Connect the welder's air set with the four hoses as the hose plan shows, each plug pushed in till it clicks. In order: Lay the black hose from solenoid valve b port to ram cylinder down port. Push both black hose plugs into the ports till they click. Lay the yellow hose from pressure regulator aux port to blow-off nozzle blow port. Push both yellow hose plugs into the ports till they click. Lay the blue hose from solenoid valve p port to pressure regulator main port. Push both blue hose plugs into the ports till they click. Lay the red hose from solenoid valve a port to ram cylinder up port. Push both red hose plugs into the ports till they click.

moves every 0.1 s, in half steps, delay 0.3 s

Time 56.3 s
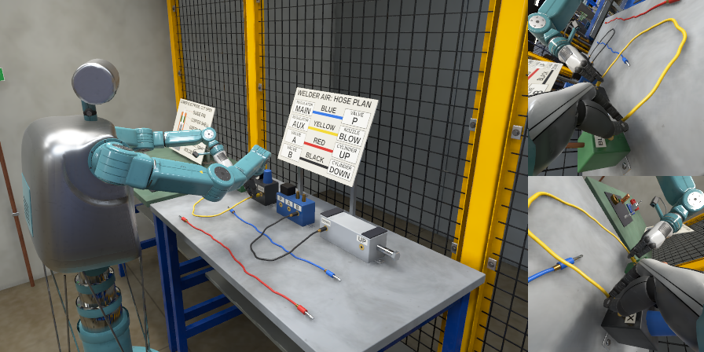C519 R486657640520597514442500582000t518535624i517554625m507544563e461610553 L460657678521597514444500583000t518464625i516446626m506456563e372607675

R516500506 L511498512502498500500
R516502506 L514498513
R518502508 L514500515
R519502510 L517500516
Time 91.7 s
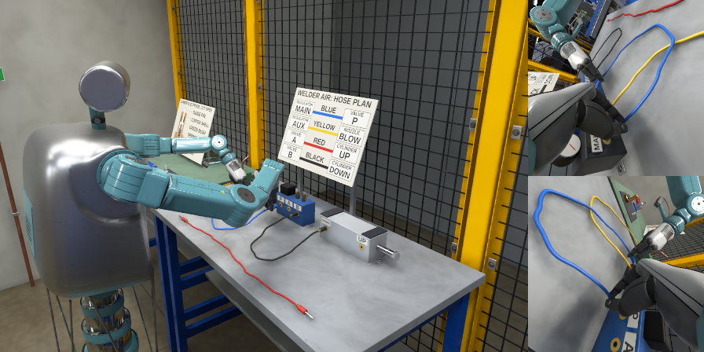C519 R502658610531593521443500582000t516537624i516555625m507544568e480614515 L476658648524596517442500582000t516465625i518447626m506456567e384606647

R512500507m500500497 L508498508
R514500507 L511500510m500499499
R516500506 L515500511
R515502509 L516500513
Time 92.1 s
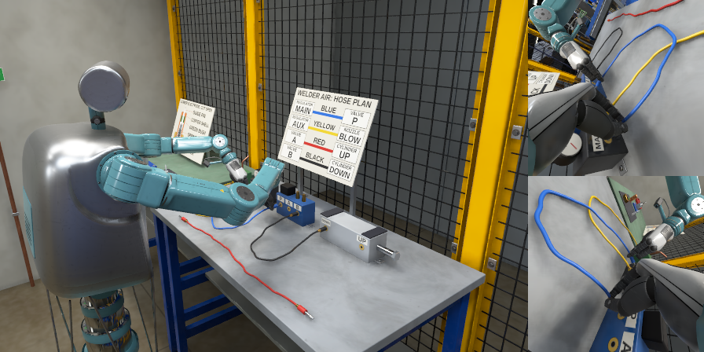C519 R502657611531593521443500582000t517536624i516555625m507544565e480613517 L476657649524596517443500582000t516465625i518447626m506456564e386606646

R515500509 L513500511
R519498510 L516498515
R521500509 L518500516
R523502509 L517502516
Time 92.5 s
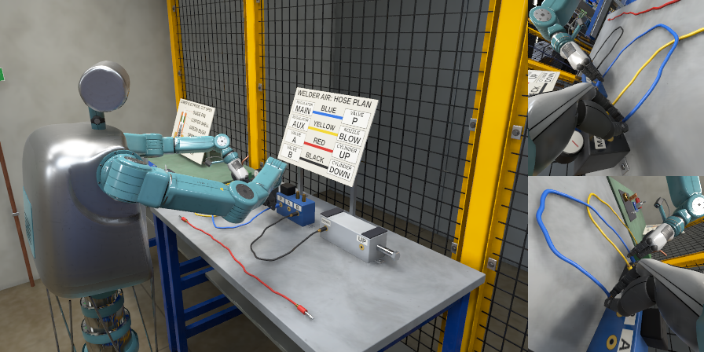C519 R504657612531593521443500582000t517536624i516555625m507544563e479612519 L478657650523596516443500582000t517465625i518447626m506455563e388605645

R523502509 L517502516
R523502511 L517500516
R523502511 L519500518
R519500510 L517500516
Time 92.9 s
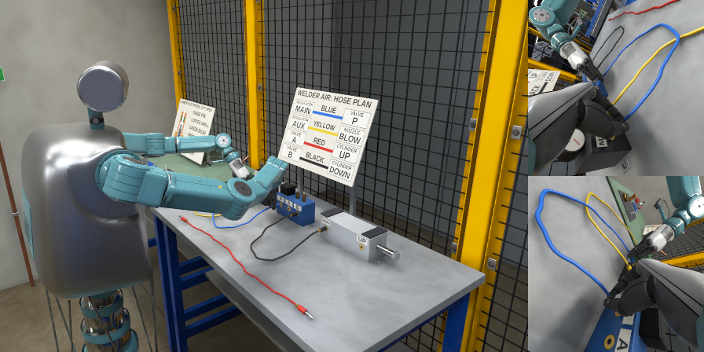C519 R505657613530593521442500582000t519536624i517555625m507544563e478611521 L479657650523596516443500582000t519464625i518446626m506455563e391605643

R516498506 L513498511
R518500508 L513500511
R519502510 L514502513
hold
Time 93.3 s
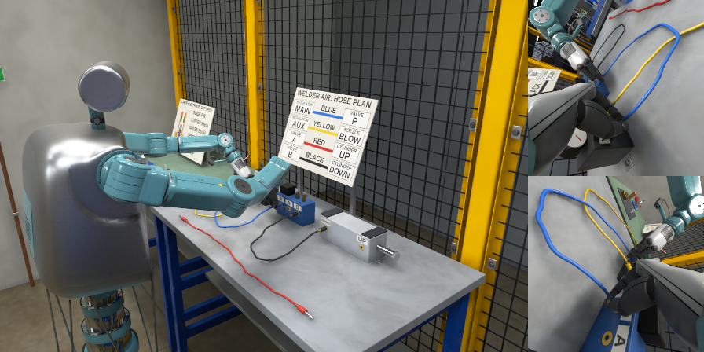C519 R507657614530593521443500582000t518536624i517555625m507544563e478610523 L481657652523596516443500582000t519464625i518446626m506455563e393604642

hold
R511502503 L506502507
R501502498 L498502500
R497502497 L495502497
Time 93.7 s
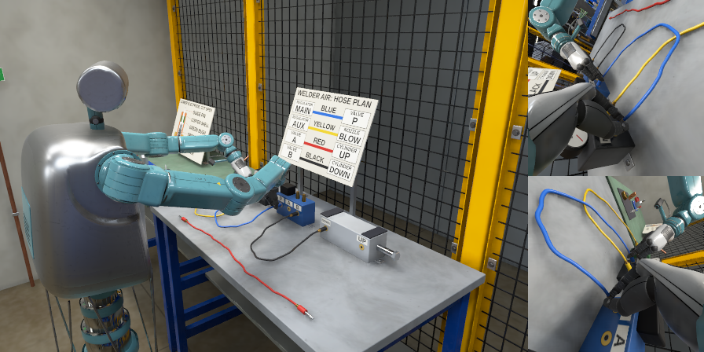C519 R507657614530593521442500582000t519536624i517555625m507544563e477609524 L481657652523596516443500582000t519464625i518446626m506455563e394604641

R495502497 L492502494
R495502497500500500500
Rm500501499 Li501516494
Rt499508497i501493497m500500502 L497500497t500491497i500510496m500500502
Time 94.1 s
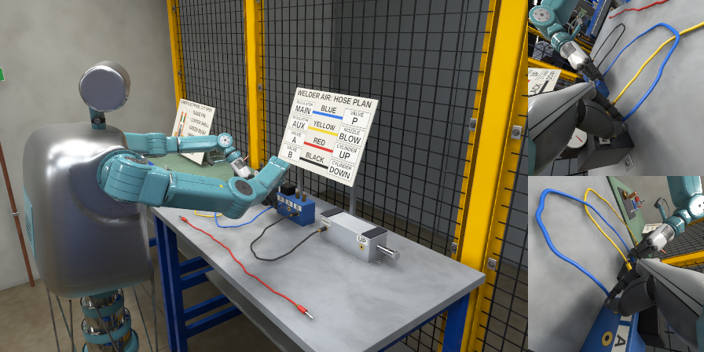C519 R506657614531593521443500582000t517536624i516555625m507544563e479611521 L480657651524596517442500582000t517464625i518446626m506455563e390605644

Rt499499499i500502499m500500504 Lt499500499i499499499m500501507
Rt499494500i499508500m500499509 Lt500506500i499489500m500500507
Rt500493500i499509500m500499505 Lt500506500i499490499m500500504
Rt500494501i499508501m500500503 Lt500506500i499490499m500500502
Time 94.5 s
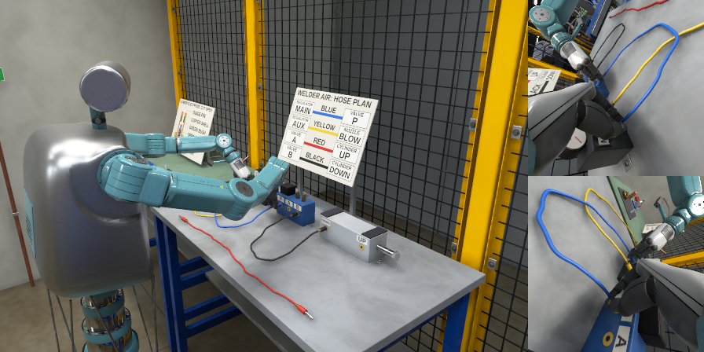C519 R506657613531593521443500582000t516536624i516555625m507544564e479611520 L480657651524596517442500582000t515465625i516446626m506455564e390605644

Rt500497500i500503500m500500502 Lt500503500i500496500m500500502
Ri500501500 Lt500501500i500499500
R500498500t500498500i500502500m499500502 L500498500t500502500i500498500m500500502
R500490498t500496500i500505500m499500502 L498492499t500504500i500496500m500500502
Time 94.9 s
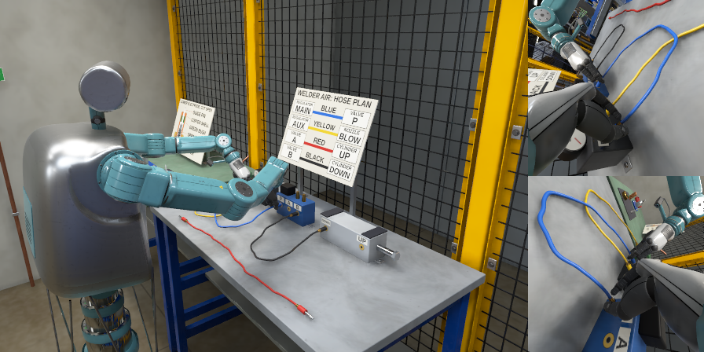C519 R506657613531593521443500582010t515529624i515564625m507543570e479611520 L480657651524596517442500582010t515471625i515436625m506456570e389605644

R497480497m500500502e512490489 L496482499502500500500
R492468494503500495500 L491470496505500495500m500500501e472488521
R487460491508500490500m500500501 L487460491509500485500m500501501e452488531
R480454486511500485500 L480454486515500478500
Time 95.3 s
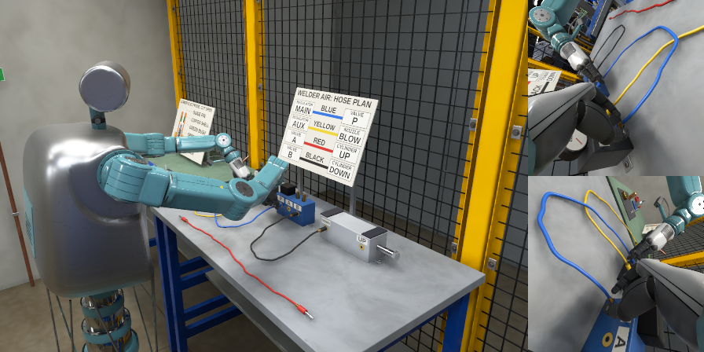C519 R505655613531593521443500582015t515526624i516568625m506543574e480610519 L479655651524596517442500582016t515474625i516432625m506456573e388605645

R475456484512500483500 L475456482518500475500
R480462486511500485500 L477462483515502478500
R485472489508500490500 L484472487510502483500
R493486496505500495500 L492486494506500490500
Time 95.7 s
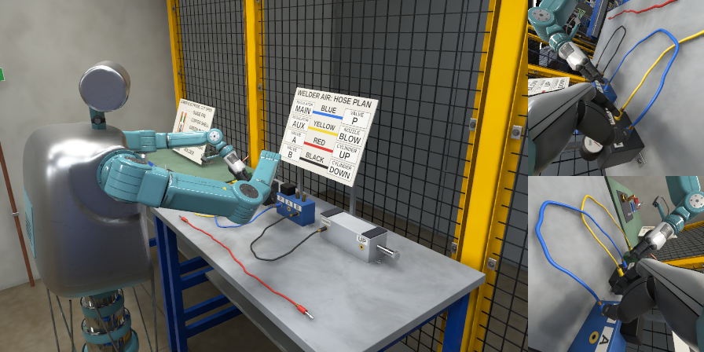C519 R502646610540587527443500582016t515525624i516569625m506543574e484611510 L476646648537589527442499582016t515475625i516431625m506457574e376603652

L498496499501500496500
hold
R500500500
hold
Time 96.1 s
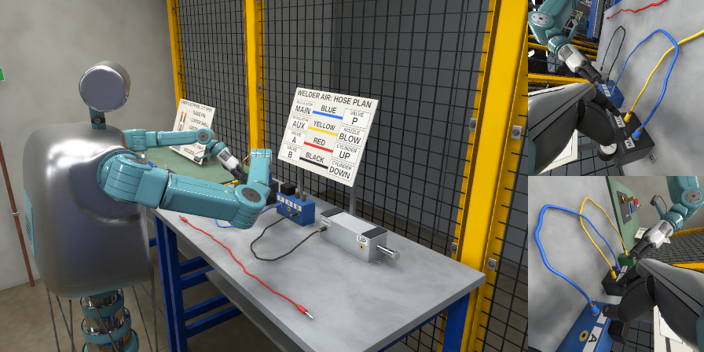C519 R500642609545584531443500582016t515525624i516569625m506543574e485611507 L474642647545584531442500582016t515475625i516431625m506457574e370602654

hold
B497497500
B490489500
B480479500
B470470500
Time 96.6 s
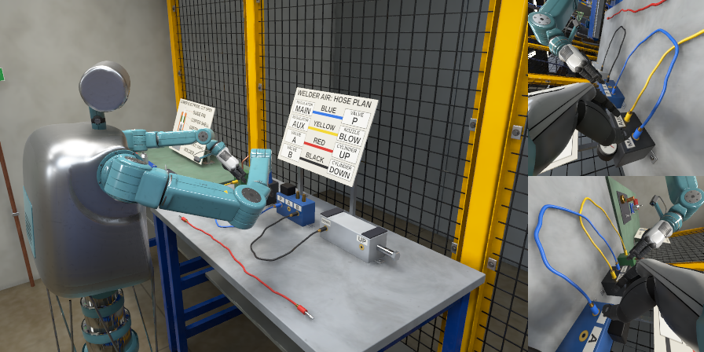C519 R500642609545584531443500582016t515525624i516569625m506543574e485611506 L474642647545584531443500582016t515475625i516431625m506457574e370602653

B463463500
B461460500
B462461500
B466466500
